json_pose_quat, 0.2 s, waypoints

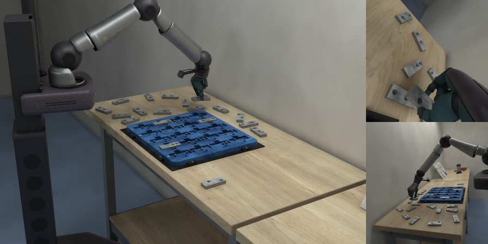R 652 221 61, 25 2 -97, -8 100 0, 11, tips 15 29 124, 15 66 125, 6 44 71, -10 40 64, -19 34 62. Base. Camera -7 -1902 810, 24 90 -37, 97 -26 0
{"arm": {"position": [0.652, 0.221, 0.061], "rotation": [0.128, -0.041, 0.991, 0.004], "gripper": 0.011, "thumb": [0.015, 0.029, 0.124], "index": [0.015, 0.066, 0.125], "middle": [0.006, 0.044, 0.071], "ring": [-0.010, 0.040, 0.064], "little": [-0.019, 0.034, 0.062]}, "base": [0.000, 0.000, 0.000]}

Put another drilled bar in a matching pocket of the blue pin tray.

{"arm": {"position": [0.648, 0.135, 0.061], "rotation": [0.127, -0.053, 0.990, 0.008], "gripper": 0.000, "thumb": [0.020, 0.069, 0.103], "index": [0.024, 0.025, 0.101], "middle": [0.006, 0.043, 0.071], "ring": [-0.010, 0.040, 0.063], "little": [-0.018, 0.034, 0.062]}}
